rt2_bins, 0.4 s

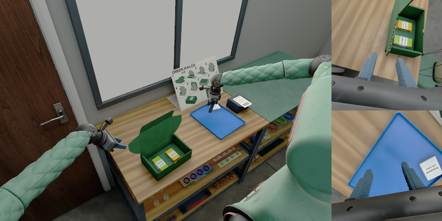R 757 -427 124, 5 9 -99, 80 -60 -1, 60. L 719 204 221, 3 -65 -76, -100 -7 2, 40. Base. Camera 50 389 1022, 62 -42 -66, -56 -83 0

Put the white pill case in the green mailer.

0 164 51 116 128 127 177 116 128 128 128 128 128 128 161 128 128 128
